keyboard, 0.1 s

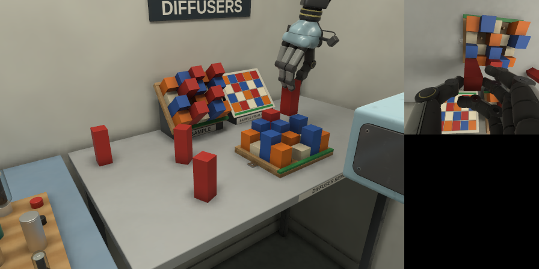R 278 219 915, -13 99 8, -82 -6 -57, 34, tips 0 -28 175, 30 37 178, 0 30 179, -30 -17 149. Base. Camera 1286, -1 40 92, 100 2 0

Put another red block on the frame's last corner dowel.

> d1 f4 w1 x15
